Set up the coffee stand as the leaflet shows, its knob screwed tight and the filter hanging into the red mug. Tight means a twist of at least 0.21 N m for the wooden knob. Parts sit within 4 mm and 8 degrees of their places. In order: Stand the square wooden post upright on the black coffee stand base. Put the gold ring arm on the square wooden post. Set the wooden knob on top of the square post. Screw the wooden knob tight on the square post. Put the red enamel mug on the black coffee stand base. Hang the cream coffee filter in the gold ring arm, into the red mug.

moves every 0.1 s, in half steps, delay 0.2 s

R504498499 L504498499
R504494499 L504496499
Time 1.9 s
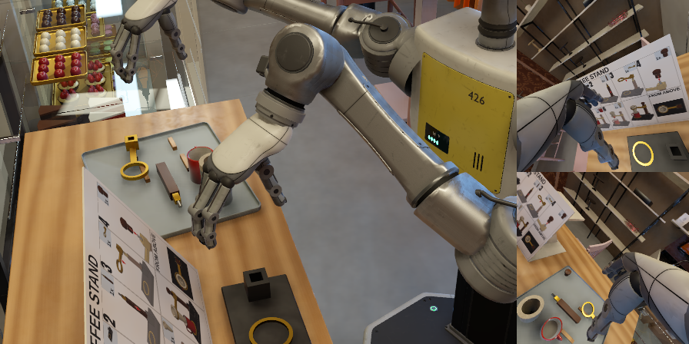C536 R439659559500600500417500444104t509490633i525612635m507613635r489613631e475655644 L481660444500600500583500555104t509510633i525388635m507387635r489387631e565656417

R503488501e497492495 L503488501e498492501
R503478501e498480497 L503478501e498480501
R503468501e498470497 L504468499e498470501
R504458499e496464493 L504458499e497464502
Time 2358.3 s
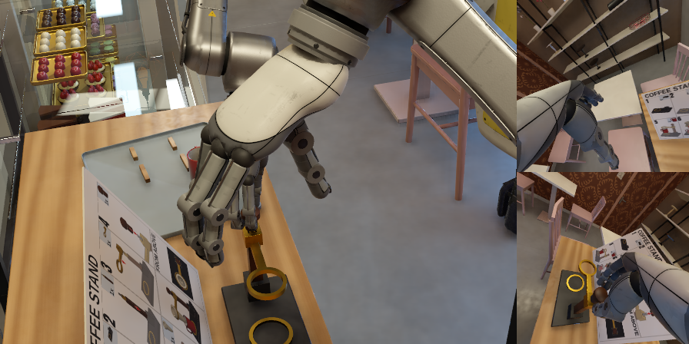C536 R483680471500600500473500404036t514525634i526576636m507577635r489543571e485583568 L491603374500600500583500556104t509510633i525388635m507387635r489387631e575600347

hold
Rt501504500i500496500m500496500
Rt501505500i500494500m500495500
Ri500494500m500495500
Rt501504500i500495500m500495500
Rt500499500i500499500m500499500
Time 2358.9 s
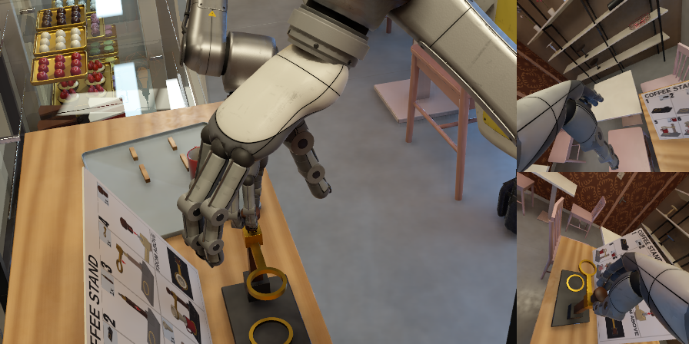C536 R483680471500600500473500404027t515529634i526571636m507572635r489543571e485583568 L491603374500600500583500556104t509510633i525388635m507387635r489387631e575600347

Rt500506499i499496499m500497499
Rt501516496i498493498m500494497r500500497
Rt502522493i498490496m500491496
Rt502520494r500500497
Rt501519494i499489497m500491497r500500497
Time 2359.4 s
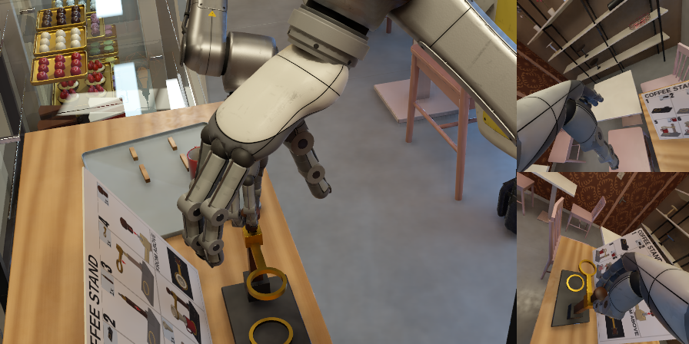C536 R483680471500600500473500404022t515531634i525569635m507570635r489544569e485583568 L491603375500600500583500556104t509510633i525388635m507387635r489387631e575600347

Rt501518495r500500497
Rt501518495r500500497
Rt501517495i498490497r500501497
Rt500509498i499495499m500496499r500500499
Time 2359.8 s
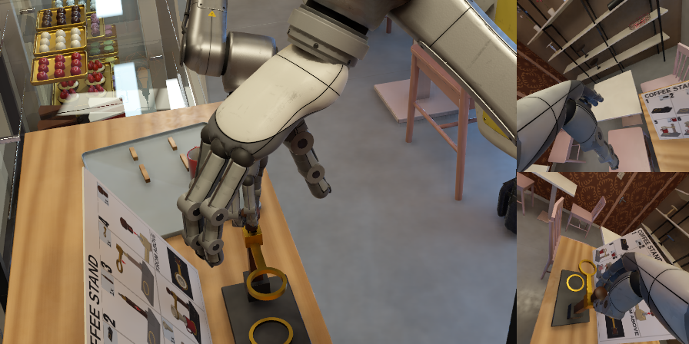C536 R483680471500600500473500404022t515531634i526568635m507569635r489544565e485583568 L491603375500600500583500556104t509510633i525388635m507387635r489387631e575600347

Rt500501500i500501500m500501500r500500502
Rt500499500
Ri500501500m500501500
Ri500501500m500501500
Rt500500499i500501500m500501500
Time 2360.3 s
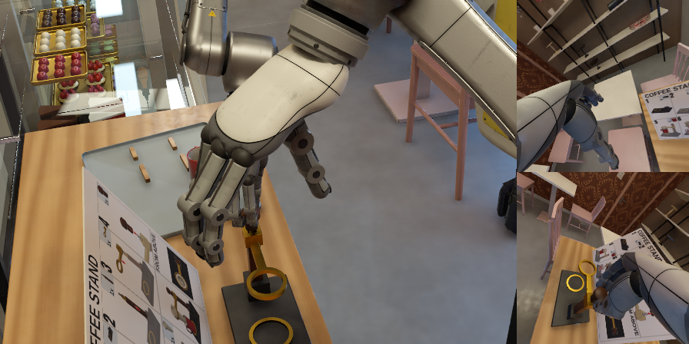C536 R483680471500600500473500404026t515529634i526570636m507572635r489544566e485583568 L491603374500600500583500556104t509510633i525388635m507387635r489387631e575600347

Rt499496500i500505500m500505500
Rt499494500i500506500m500505500r500500502
Rt499495500r500500504
Rt500499500
Rr500500503
hold
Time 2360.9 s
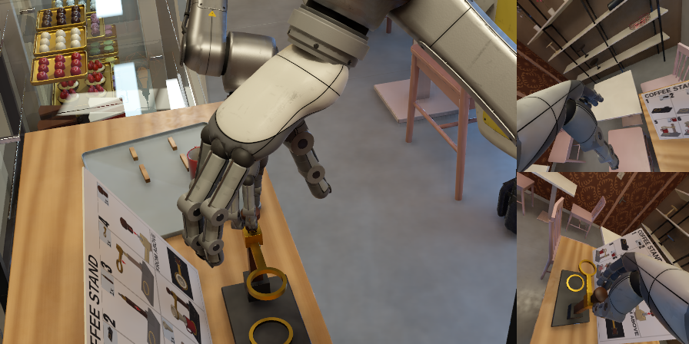C536 R483680471500600500473500404037t514524634i526576636m507577635r489544569e485583568 L491603374500600500583500556104t509510633i525388635m507387635r489387631e575600347

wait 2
Rt500503500i499495500m500496500
Rt501504500i499494500m500495500
Rt501504500i500494500m500495500
Rt501504500i500496500m500495500
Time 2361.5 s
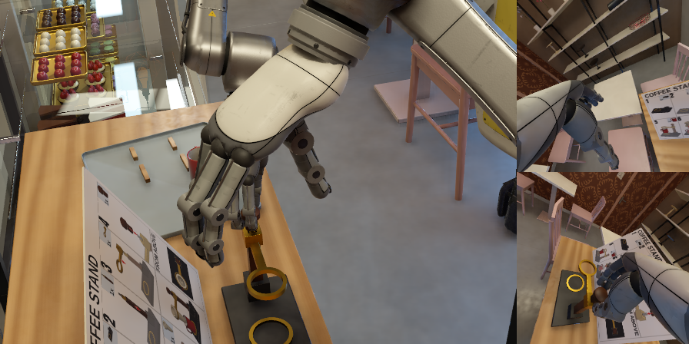C536 R483680471500600500473500404034t514525634i526576636m507576635r489544571e485583568 L491603374500600500583500556104t509510633i525388635m507387635r489387631e575600347

hold
Rt499500500m500499500
Rt500509498i499494498m499496498r500500499
Rt501517495i499491497m499492496r500500497
Rt502520494i499490497m499491496
Rt501515496i499492498m500494498r500500497
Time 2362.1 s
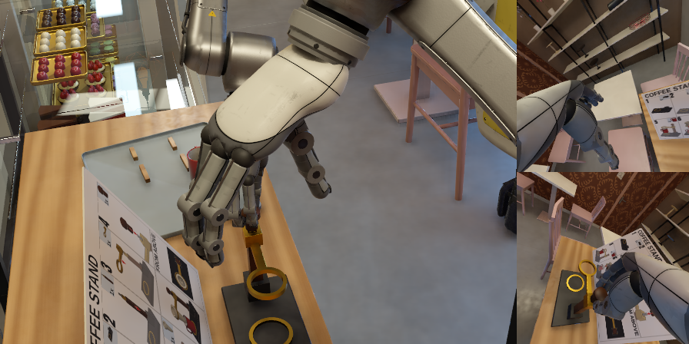C536 R483680471500600500473500404024t515530634i525569635m507570635r489544570e485583568 L491603374500600500583500556104t509510633i525388635m507387635r489387631e575600347

Rt501513497r500500497
Rt500512497r500500497
Rt500512497i499493498r500500497
Rt500506499i499496499m500497499r500500499
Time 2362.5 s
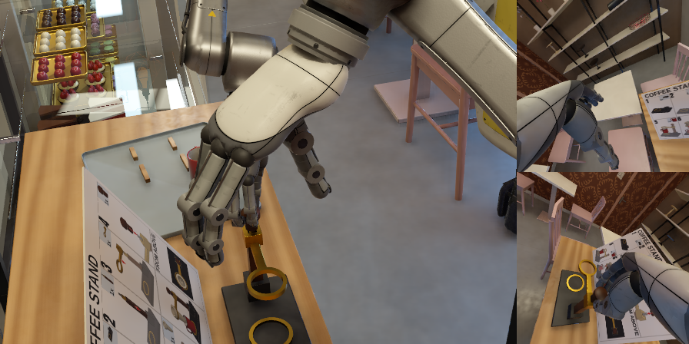C536 R483680471500600500473500404022t515531634i526568635m506569635r489544566e485583568 L491603375500600500583500556104t509510633i525388635m507387635r489387631e575600347

Rt500501500i500501500m500501500r500500502
Rt500499500
Ri500501500m500501500
Rt500499500i500501500m500501500
Ri500501500m500501500
Rt499495500i500505500m500505500
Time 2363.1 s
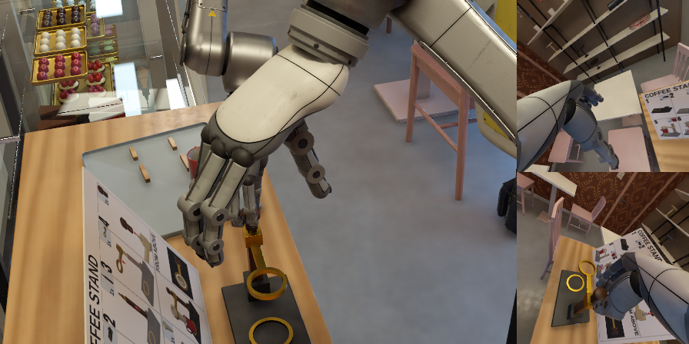C536 R483680471500600500473500404027t515528634i526570636m506571635r489544567e485583568 L491603374500600500583500556104t509510633i525388635m507387635r489387631e575600347

Ri500506500m500505500r500500502
Rr500500503
Rt500499500r500500503
Rt500501500r500500502
Rr500500502
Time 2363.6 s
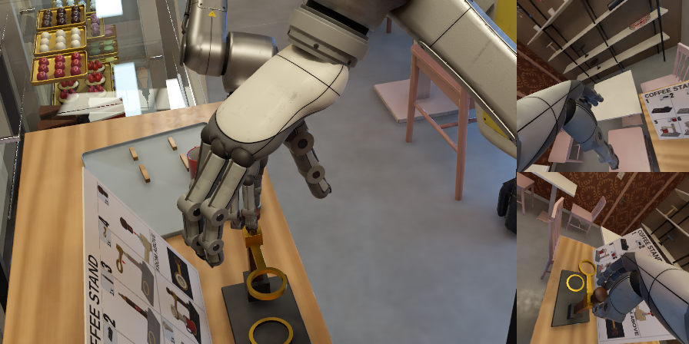C536 R483680471500600500473500404036t514524634i526576636m507576635r489544570e485583568 L491603374500600500583500556104t509510633i525388635m507387635r489387631e575600347

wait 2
Rt501503500i500495500m500497500
Rt501505500i500494500m500496500
Ri500494500m500496500
Rt501504500i500496500m500495500
